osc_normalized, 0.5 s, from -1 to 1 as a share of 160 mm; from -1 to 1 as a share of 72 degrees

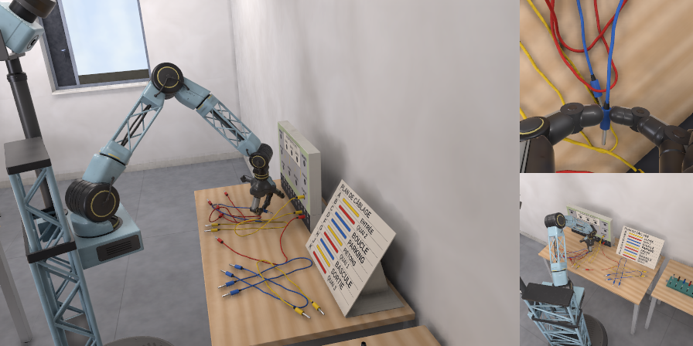R 723 3 58, 7 21 -97, 89 43 16, 6, tips 0 -16 158, 30 117 163, 0 14 160, -30 121 160. Base. Camera -82 -1439 888, 45 81 -37, 86 -51 -7

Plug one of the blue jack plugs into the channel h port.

[0.000, 0.001, 0.017, 0.000, 0.000, 0.000, 1.00, 0.000, 0.014, -0.007, 0.000, -0.030, 0.024, 0.000, -0.023, -0.014, 0.000, -0.043, 0.031, 0.000, 0.000, 0.000]
